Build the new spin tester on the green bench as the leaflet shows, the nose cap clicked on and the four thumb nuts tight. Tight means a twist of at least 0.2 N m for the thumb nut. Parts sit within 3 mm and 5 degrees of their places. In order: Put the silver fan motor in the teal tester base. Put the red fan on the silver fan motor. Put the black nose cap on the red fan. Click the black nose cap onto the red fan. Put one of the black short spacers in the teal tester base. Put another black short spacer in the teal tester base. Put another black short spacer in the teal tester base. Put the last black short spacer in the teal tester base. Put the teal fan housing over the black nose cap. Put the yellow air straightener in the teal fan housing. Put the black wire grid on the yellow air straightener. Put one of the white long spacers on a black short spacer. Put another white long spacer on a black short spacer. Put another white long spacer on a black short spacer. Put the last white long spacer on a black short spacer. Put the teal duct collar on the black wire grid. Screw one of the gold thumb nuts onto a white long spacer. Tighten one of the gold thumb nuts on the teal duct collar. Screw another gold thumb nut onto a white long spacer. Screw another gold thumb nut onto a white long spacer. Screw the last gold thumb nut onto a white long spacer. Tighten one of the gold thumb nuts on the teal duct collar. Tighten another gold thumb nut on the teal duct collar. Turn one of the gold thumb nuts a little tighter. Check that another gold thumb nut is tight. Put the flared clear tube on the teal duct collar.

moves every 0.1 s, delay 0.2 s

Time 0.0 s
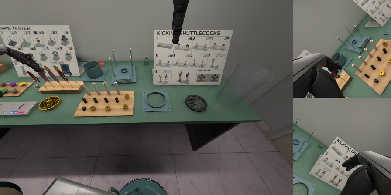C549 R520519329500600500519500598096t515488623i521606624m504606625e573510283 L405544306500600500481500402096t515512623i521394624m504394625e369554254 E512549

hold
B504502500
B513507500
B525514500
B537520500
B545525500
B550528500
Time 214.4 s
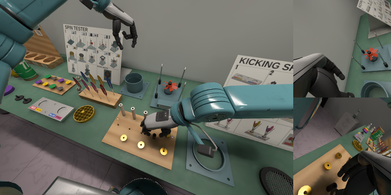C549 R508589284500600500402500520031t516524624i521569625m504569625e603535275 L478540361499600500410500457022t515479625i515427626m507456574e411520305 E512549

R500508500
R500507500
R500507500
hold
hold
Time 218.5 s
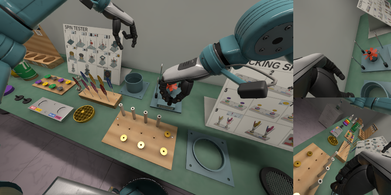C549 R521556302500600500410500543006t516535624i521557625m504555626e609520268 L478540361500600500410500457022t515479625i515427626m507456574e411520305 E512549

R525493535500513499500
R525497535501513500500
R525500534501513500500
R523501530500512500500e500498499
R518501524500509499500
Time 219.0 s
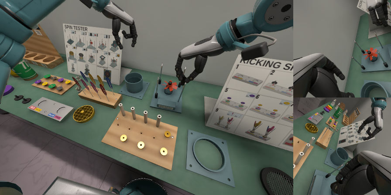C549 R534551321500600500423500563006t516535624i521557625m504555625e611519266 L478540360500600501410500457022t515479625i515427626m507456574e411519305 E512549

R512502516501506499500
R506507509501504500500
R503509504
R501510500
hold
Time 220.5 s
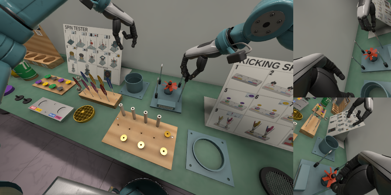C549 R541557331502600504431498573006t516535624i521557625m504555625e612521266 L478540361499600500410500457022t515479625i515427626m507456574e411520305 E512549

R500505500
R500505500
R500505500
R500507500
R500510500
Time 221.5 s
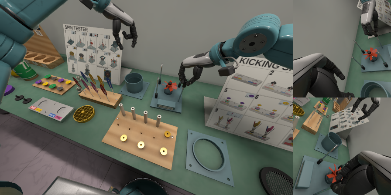C549 R541566331502600504431498573006t516535624i521557625m504555626e612525266 L478540361499600500410500457022t515479625i515427626m507456574e411520305 E512549

R500519500
R500519500
R500516500
R500512500
hold
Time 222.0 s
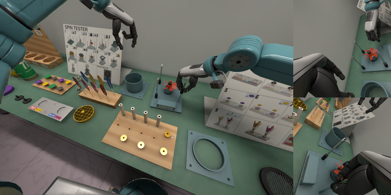C549 R541576331502600504431499573006t516535624i521557625m504555626e613529266 L478540361499600500410500457022t515479625i515427626m507456574e411520305 E512549

R500502500
hold
hold
Rt499503499i500499500m500497499
Rt501500500i500499500m500499500
Rt500499500i500501500m500501500
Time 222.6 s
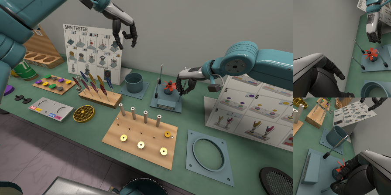C549 R541578331502600504431498573006t516535624i521557625m504555626e613530266 L478540361499600500410500457022t515479625i515427626m507456574e411520305 E512549

Rt500498500i500502500m500502500
Rt499498500i500503500m500503500
Rt499497500i500503500m500503500
Rt499492500i500509500m500512499
hold
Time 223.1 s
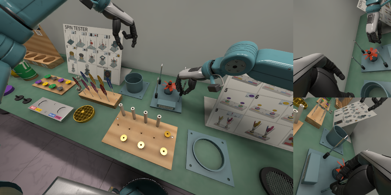C549 R541578331502600504431498573012t516532624i521560625m504558626e613530266 L478540361499600500410500457022t515479625i515427626m507456574e411520305 E512549

hold
Ri500503500
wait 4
Lt500502500i500497500m500500501
Lt500515501i500482499m499498508
Lt500535497i501467495m497475534
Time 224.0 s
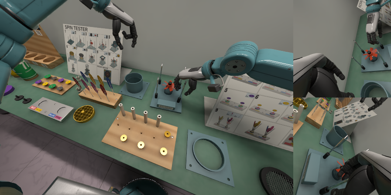C549 R541578331502600504431498573030t515525624i521569625m504569625e613530266 L478540361499600500410500457022t515479625i515427626m507456574e411520305 E512549

Lt500548486i505455485m497435538
Lt499540482i506462483m499421521
Lt498523485i505477486m500443500
Lt500509493i502490494m501475494
Lt501503496m500490495
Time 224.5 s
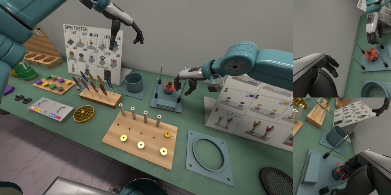C549 R541578331502600504431498573030t515525624i521569625m504569625e613530266 L478540361499600500410500457096t515527615i519380613m503398617e411520305 E512549

hold
R500496500 L500502500500498500500t500494505i500506505m500505505
R500488500 L500506500500496500500t500488510i500512509m500511510
R500478500 L501512500500493500500i500512509m500511509
R500471500 L502517500500489500500t500493505i500506504m500505504
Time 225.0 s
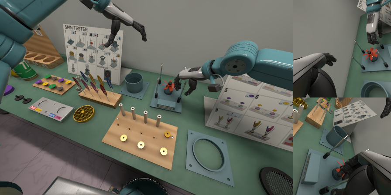C549 R541578331502600504431498573030t515525624i521569625m504569625e613530266 L478541361500600500410500456096t515535608i521371608m504372610e411520305 E512549

R500466500 L502520499500486499500t500502498i500503502m500502501
R500462500e497480499 L502522499500485499500t500503498
R503464495 L502524499500485500500t500502499
R509469489500502500500 L503524499500485500500t500499500
R517476480499504500500 L503524500500484500500t500497502
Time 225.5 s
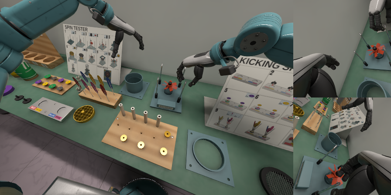C549 R541562331502600504431498573030t515525624i521569625m504569625e612523265 L479549360500600500421500439096t515527615i521383617m504382618e407523303 E512549

R523482470499505500500 L503523500500484500500t500497502i500503502m500502501
R527486463499506501500 L502523500500486500500t500499501i500500501m500501500e499502500
R529487461499506501500 L502522499500489500500t500497502i500502501m500502501
R529488460498506501500 L501523499500492500500t500499500i500499499m500499500
R529487461498506500500e519499459 L501525499500496500500m500499500
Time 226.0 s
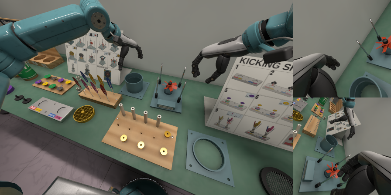C549 R551550318502600504437498577030t515525624i521569625m504569625e620519254 L480562360500600500441500419096t515524617i521384618m504383619e405526303 E512549

R530488462498506500500 L500524500
R529489463499506501500 L500519500t500501500
R527492466498506501500 L500514500
R523493472498505500500
R517494478499504500500
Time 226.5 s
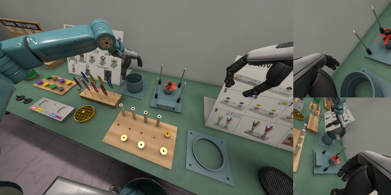C549 R566544298501600502446499584030t515525624i521569625m504569625e631521233 L481575361500600500447500415096t515523617i521383617m504383619e405530303 E512549

R512495484
R508497490499501500500
hold
hold
hold
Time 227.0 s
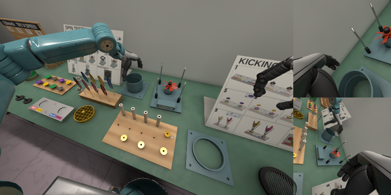C549 R575541288500600501451499587030t515525624i521569625m504569625e633524220 L481576360500600500447500415096t515523617i521383617m504383619e404531303 E512549

L501507500500499500500
L501514499
L501517499
L501514499
L501512499
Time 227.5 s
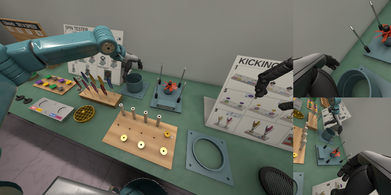C549 R575541287500600500451500587030t515525624i521569625m504569625e633524220 L481579360500600500447500415096t515523617i521383617m504383619e405532303 E512549

L500510500
L500510500
L499509500
L500505500
hold
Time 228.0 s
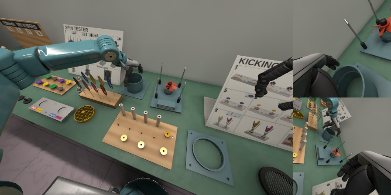C549 R575541287500600500451500587030t515525624i521569625m504569625e633524220 L481585360500600500447500415096t515523617i521383617m504383619e405535303 E512549

L500500500
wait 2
Lt500495503i500504503m500505503
hold
Li500505503m500505503
Li500506504m500505503
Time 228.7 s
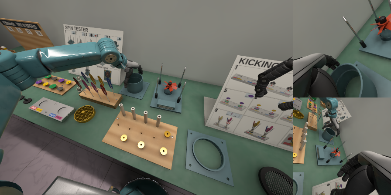C549 R575541287500600500451500587030t515525624i521569625m504569625e633524220 L481587360500600500447500415096t515522618i521384618m504384620e405536303 E512549

Lt500497502i500506504m500505503
Lt500494503i500507503m500505502
Lt500494503i500503501m500505501
Lt500496501m500505501
hold
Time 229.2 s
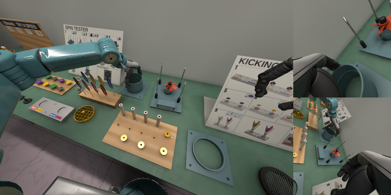C549 R575541287500600500451500587030t515525624i521569625m504569625e633524220 L481586360500600500447500415096t515517621i521392623m504392625e404536303 E512549

Lm500506500
Lt500498501
L500501500m500505500
Li500501500m500501500
Lt501487503i500507502m500503500
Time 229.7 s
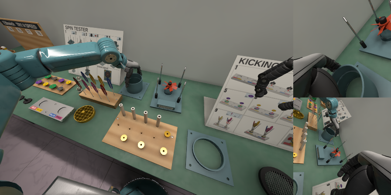C549 R575541288500600500451500587030t515525624i521569625m504569625e633524220 L481586360500600500448500415096t515516621i521393624m504400625e404536303 E512549

L500500500t501477505i500512503m500506500
L500499500t501471505i500516504m500508500
L500498500t500473505i500516504m500508501
L500496500
L500494500
L500493500m500507500
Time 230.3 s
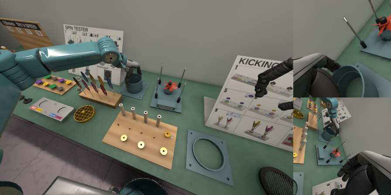C549 R575541287500600500451500587030t515525624i521569625m504569625e633524220 L481586360500600500448500415096t515514622i521395624m504402625e405536303 E512549

L500494500
L500496500
L500497500
hold
hold
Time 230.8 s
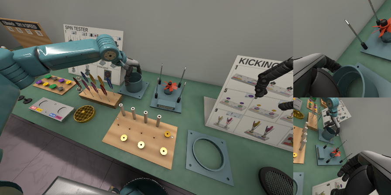C549 R575541287500600500451500587030t515525624i521569625m504569625e633524220 L481584360500600500447500415096t515515622i521396625m504402626e405535303 E512549

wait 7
Lt502472505i499514503
hold
hold
hold
hold
hold
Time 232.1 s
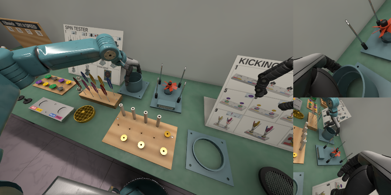C549 R575541287500600500451500587030t515525624i521569625m504569625e633524220 L481583360500600500447500415096t516515622i521396625m504402626e405535303 E512549

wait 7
Lt500472505
L500496500
L501491500
L501485500
L500481499
L499477500
L500475500e501487500
L500473500
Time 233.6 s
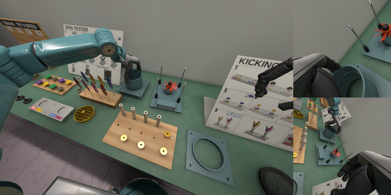C549 R575541287500600500451500587030t515525624i521569625m504569625e633524220 L481578360500600500447500415096t515515622i521396625m504402626e405533303 E512549

L500470500
L500466500
L500464501
L500463501
L500464500e505482499
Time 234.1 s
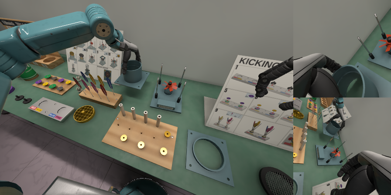C549 R575541287500600500451500587030t515525624i521569625m504569625e633524220 L481563360500600500447500415096t515515622i521396625m504402626e406526303 E512549

L501466499
L503469499
R500499500 L510475498500499500500
L519483496
L527491495500499500500
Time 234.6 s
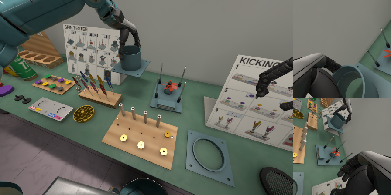C549 R575541287500600500451500587030t515525624i521569625m504569625e633524220 L482545360500600500448500415096t515515622i521396625m504402626e409517303 E512549

L532496494500498500500t500471505i499513503
L534499493e524492505
L534500492501498500500
L534500492
L535499492500498500500
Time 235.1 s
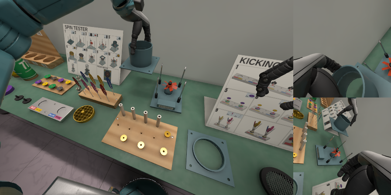C549 R575540287500600500451500587030t515525624i521569625m504569625e633524220 L496540357500600500450500414096t515515622i521396625m504402626e420513306 E512549

L535499492
L534499492500498499500
L533500493i500509502m501511500e527494499
L533499493500498500500
L531498492
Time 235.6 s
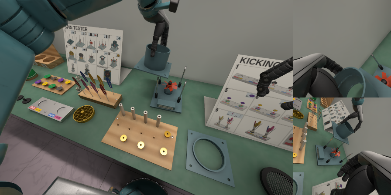C549 R575540287500600500451500587030t515525624i521569625m504569625e633524220 L514540353500600500453500412096t515511623i520400626m504400626e435510308 E512549

L528500493500499500500
L521500496501499499500
L514501497
L508503498
L505506499
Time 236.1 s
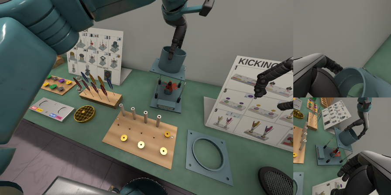C550 R575542288500600500451500587030t515525624i521569625m504569625e633524220 L529542351500600500455500411096t515511623i521400626m505400626e449510307 E512549

L502507499
L501508499
L500507500
L500505500499500501500
hold
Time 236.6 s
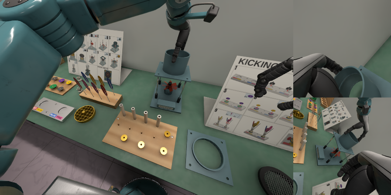C549 R575542288500600500451500587030t515525624i521569625m504569625e633524221 L532544350501600501455502411096t515510623i520399626m504400626e451511308 E512549

hold
hold
L499505499499500501500
L499505499500500501500
L499505498501500501500
L499504498501500501500
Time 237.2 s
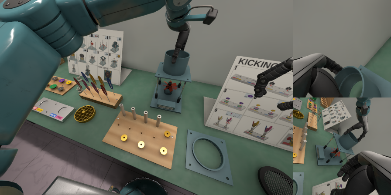C549 R575542288500600500451500587030t515525624i521569625m504569625e633524221 L532545350502600503455503411096t515510623i520399626m505400626e450512308 E512549

L499504498501500500500t499477504i501508502m500513500
L499504498501500500500
L500503498502500501500
L500503498502500501500
L499502499502500500500
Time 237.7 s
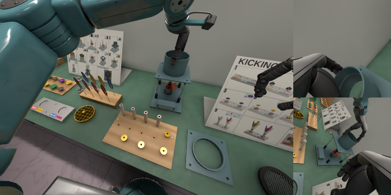C549 R575542288500600500451500587030t515525624i521569625m504569625e633524221 L532545349504600507456508411096t515511623i521399626m505400626e448512308 E512549

L499502499
L500501499501500500500
L500501499501500500500
L500501499501500500500
hold
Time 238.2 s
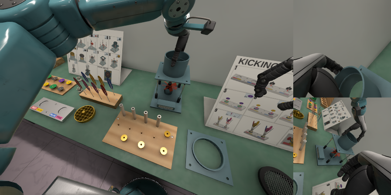C549 R575542288500600500451500587030t515525624i521569625m504569625e633524220 L532546348505599511456512411096t515511623i521399626m505400626e447512309 E512549

hold
Lt500482503i500505501m499510500
Lt500494501i500502500m500503500
L500500500t500501500i500499500m500499500
Lt500501500i500498500
Lt500501500i500497499m500498500
Lt500501500i500497499m500498500
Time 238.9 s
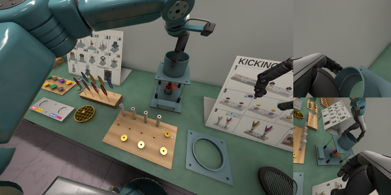C549 R575542288500600500451500587030t515525624i521569625m504569625e633524220 L531546348505599512456513411096t515514622i521398626m504399626e446512309 E512549

Lt500503499i500493497m500493499
Lt500504498i500491495m500493498
Lt500501499i500494497
Lt501499500i500497498
hold
Lt500498501
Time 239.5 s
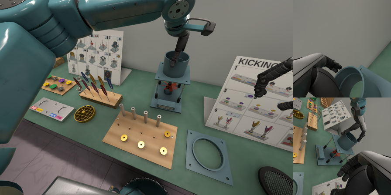C549 R575542288500600500451500587030t515525624i521569625m504569625e633524220 L531546348504599512456513411096t515518620i521393624m504391624e446512309 E512549

hold
hold
Lt500503498i501491496m500497498
Lt500504498
Lt500503498
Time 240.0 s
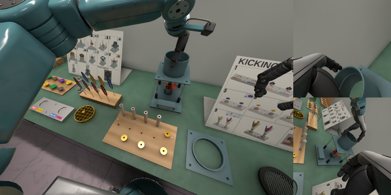C549 R575542288500600500451500587030t515525624i521569625m504569625e633524220 L531546348504599512456513411096t515515622i521395624m504390624e446512309 E512549

Li500494497
Lm500499500
Li500495497
hold
L500501500
L500503500
L500504499
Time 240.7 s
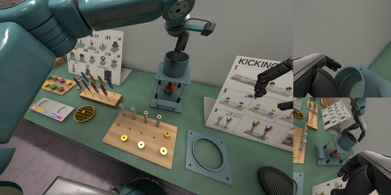C549 R575542288500600500451500587030t515525624i521569625m504569625e633524220 L531546348504599512456513411096t515518620i521390622m504387622e446512309 E512549

L500503499
L500503499
L500503500
L500503500
hold
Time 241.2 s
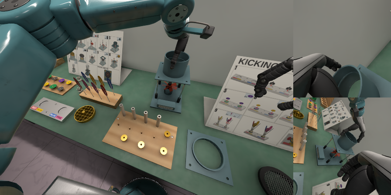C549 R575542288500600500451500587030t515525624i521569625m504569625e633524220 L531547348504599512456513411096t515518620i521389622m504387622e446512309 E512549

hold
hold
Lt500495503i500509503m500506503
hold
Lt500495503i500502501m500506503
Lt500499500m500505501
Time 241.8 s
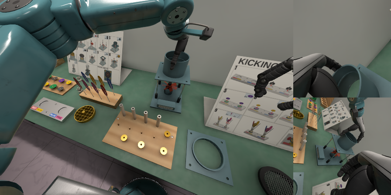C549 R575542288500600500451500587030t515525624i521569625m504569625e633524220 L531548348505599512456513411096t515517621i521395624m504390624e446513309 E512549

Lm500505500
Lm500505500
Lt501497501m500505500
Lm500501500
L500501500t501485506i500505502m500502501
Lt500479507i500509503m500504501
Lt500477507i500512504m500507501
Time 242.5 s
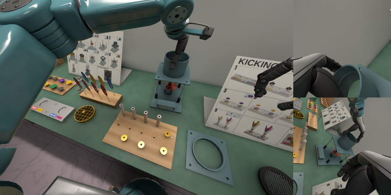C549 R575542288500600500451500587030t515525624i521569625m504569625e633524220 L531548348504599512456512411096t515519620i521393624m504398625e446513309 E512549

Lt500481505i500513504m500509501
Lt500482504i500514504m500509500
hold
hold
L500501500
L500500500
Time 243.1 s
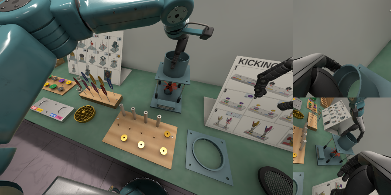C549 R575542288500600500451500587030t515525624i521569625m504569625e633524220 L531548348505599512456513411096t515511623i521394624m504398625e446513309 E512549

L500499500t499485504
L500498501
L499498501
L499498502
L499499502
L499501502t499486504i499510503
L499501502501499500500
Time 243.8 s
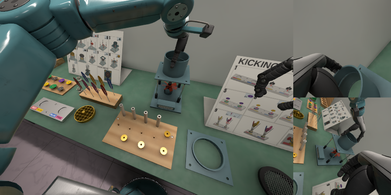C549 R575542288500600500451500587030t515525624i521569625m504569625e633524221 L531547349504599512456512411096t514512623i521396625m504398625e446513309 E512549

Lt499489503i500507502m500505501
Lt500487504i500507502
Lt502484504i500504501m500504500
Lt502488502i500502501m500503500
Lt501505498i500493498m500501499
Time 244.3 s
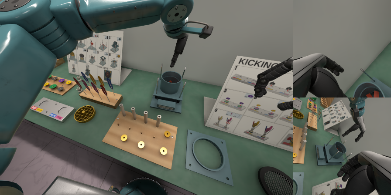C549 R575542288500600500451500587030t515525624i521569625m504569625e633524220 L531547349504599512456513411083t514503626i521405627m504403626e446513309 E512549

Lt500508498i500495498m500504500
Lt500507497i500498498m500504499
Lt500500499i500502499m500505500
Lt500498500i500504500m500505500
Lt500495500i500505500m500505500
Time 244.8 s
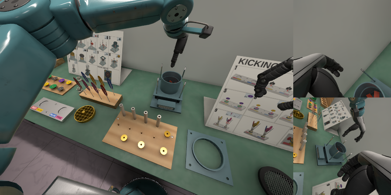C549 R575542288500600500451500587030t515525624i521569625m504569625e633524220 L531547349504599512456513411082t515502625i521403626m504409625e446513309 E512549

Li500505500m500505500
Li500504500m500505500
Lt500496500i500505500m500505500
Lt500496500i500505500m500505500
Lt500496500i500504500m500505500
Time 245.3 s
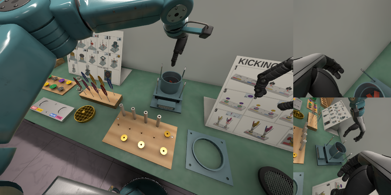C549 R575542288500600500451500587030t515525624i521569625m504569625e633524220 L531547349504599512456513411069t515497625i521409625m505416625e446513309 E512549

Lt500496500i500505500m500505500
Lt500496500i500505500m500505500
Lt500496500i500505500m500505500
Lt500496500i500505500m500505500
Lt500496500i500505500m499505500
